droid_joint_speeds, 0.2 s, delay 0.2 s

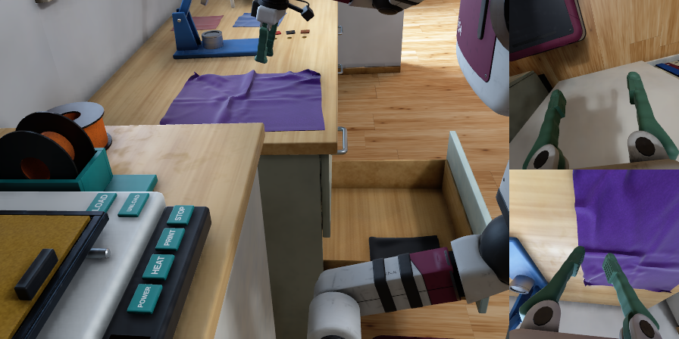R joints 18 59 89 55 -93 16, 455 -526 830, 25 -6 -97, 20 98 0, 32. L joints -6 -10 79 -11 -73 0, 284 212 514, 0 0 -100, 0 100 0, 100. Torso joints 664. Camera 275 648 1239, 17 -83 -53, -99 -14 -9

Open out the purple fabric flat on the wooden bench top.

[-0.63, 0.53, 0.38, 0.64, 0.08, 0.21, 0.68, 0.00, 0.00, 0.00, 0.00, 0.00, 0.00, 0.00, 0.000]
